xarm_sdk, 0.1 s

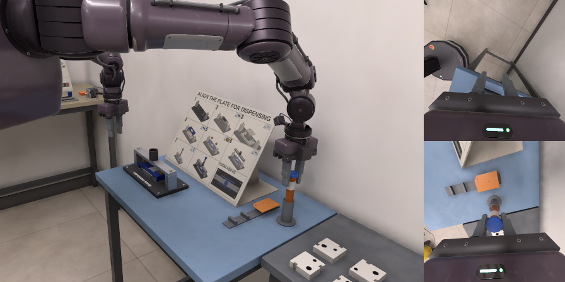R 531 -488 133, 0 0 -100, 82 -57 0, 30. L 626 216 106, 0 0 -100, 100 -5 0, 35. Base. Camera -319 -656 565, 84 41 -36, 45 -89 4
right.set_servo_cartesian([531.1, -488.5, 133.3, 180.0, -0.1, 55.4])
right.set_gripper_position(233)
left.set_servo_cartesian([626.1, 215.7, 106.1, -179.8, 0.2, 86.9])
left.set_gripper_position(273)
base.move(0.0, 0.0, 0.0)

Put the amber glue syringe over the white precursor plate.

right.set_servo_cartesian([530.9, -488.6, 142.9, 180.0, 0.0, 55.4])
right.set_gripper_position(3)
left.set_servo_cartesian([626.0, 215.9, 106.2, -179.8, 0.3, 86.9])
base.move(0.0, -0.1, 0.0)
